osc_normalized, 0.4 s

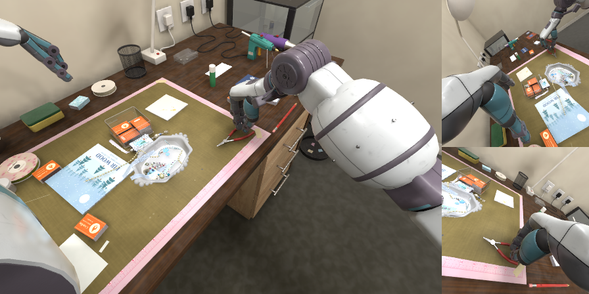R 658 292 34, 0 0 -100, 28 96 0, 0, tips 22 47 153, 30 65 155, 6 65 155. L 317 602 209, 0 0 -100, -100 0 0, 119, tips 21 14 152, 30 -130 154, 6 -130 154. Camera 240 48 475, 53 41 -74, 61 -79 0

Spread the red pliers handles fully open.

[-0.001, 0.000, -0.047, 0.000, 0.000, 0.000, 1.00, 0.013, 0.116, -0.048, -0.006, -0.081, -0.035, 0.000, -0.040, -0.025, 0.000, 0.000, 0.000, 0.000, 0.000, 0.000, -1.00, 0.000, 0.000, 0.000, 0.000, 0.000, 0.000, 0.000, 0.000, 0.000]
